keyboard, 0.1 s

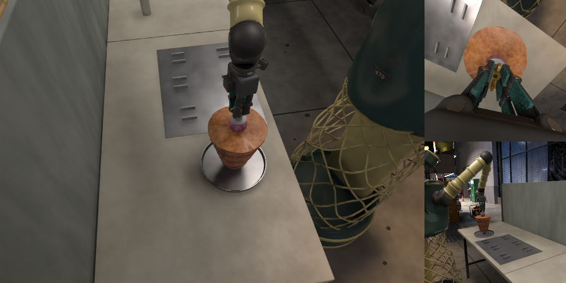R 79 645 574, 0 100 0, 37 0 -93, 16. Base. Camera 966, 0 82 58, 100 0 0

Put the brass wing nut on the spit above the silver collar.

> f2 x14
